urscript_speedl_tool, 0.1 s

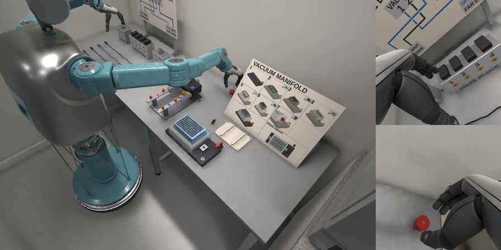R 228 760 918, -1 100 0, 98 2 21, 43, tips 15 18 124, 21 75 125, 4 76 125. L -442 624 1308, 0 100 0, -66 0 -75, 96, tips 15 12 123, 21 -106 124, 4 -106 125. Base. Camera 1636, -1 77 64, 100 1 0

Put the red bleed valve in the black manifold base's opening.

speedl(in_tool([0.000, 0.000, 0.013, 0.00, 0.00, 0.00]), a=5) # right
rq_move(141) # right
set_thumb([0.000, 0.000, 0.000]) # right
set_index([0.000, 0.000, 0.000]) # right
set_middle([0.000, 0.000, 0.000]) # right
speedl(in_tool([0.000, 0.000, 0.000, 0.00, 0.00, 0.00]), a=5) # left
rq_move(0) # left
set_thumb([0.000, 0.000, 0.000]) # left
set_index([0.000, 0.000, 0.000]) # left
set_middle([0.000, 0.000, 0.000]) # left
set_base([0.000, 0.000, 0.00])
